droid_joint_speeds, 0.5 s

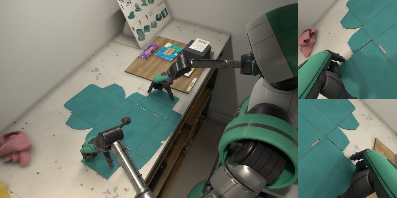R joints 31 48 -36 117 31 -79 44, 489 -198 15, -9 0 -100, 100 0 -9, 74, tips 15 -12 123, 16 110 122, 6 43 74, -10 40 66, -22 39 59. L joints 31 37 -24 103 32 -78 21, 544 230 16, -9 2 -100, -99 11 9, 72, tips 15 12 123, 15 -107 123, 6 -44 74, -10 -41 66, -21 -39 60. Torso joints 234. Base. Camera 123 680 906, 31 -64 -70, -89 -46 2

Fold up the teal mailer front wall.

[0.00, 0.00, 0.00, 0.00, 0.00, 0.00, 0.00, 0.25, 0.000, 0.000, 0.000, -0.003, -0.014, 0.006, 0.000, 0.000, 0.000, 0.000, 0.000, 0.000, 0.000, 0.000, 0.000, -0.28, 0.11, 0.10, 0.36, -0.12, -0.11, 0.31, 0.26, 0.000, 0.000, 0.000, 0.002, 0.002, 0.001, 0.000, 0.000, 0.000, 0.000, 0.000, 0.000, 0.000, 0.000, 0.000, 0.000, 0.000, 0.000, 0.000]
